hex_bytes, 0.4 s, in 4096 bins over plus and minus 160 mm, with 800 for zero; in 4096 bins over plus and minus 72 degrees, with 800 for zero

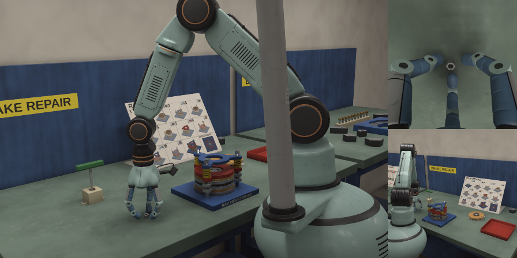R -151 474 1043, 0 100 0, -14 0 -99, 32, tips 0 -24 146, 21 12 146, -21 12 146. Base. Camera 491, -1 21 98, 100 3 0

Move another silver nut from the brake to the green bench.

8D97575C6801802AF9C5D800800800800800800800800800800800800
